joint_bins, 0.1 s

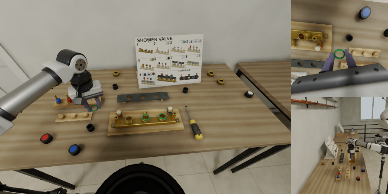R joints -86 99 80 118 77 95 129, 616 183 128, 0 0 -100, -30 95 0, 33. Torso joints 591. Base. Head -6 47. Camera 249 -8 562, 68 -7 -73, -10 -100 0

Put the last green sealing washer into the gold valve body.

133 130 127 136 125 126 114 68 128 128 128 128 128 128
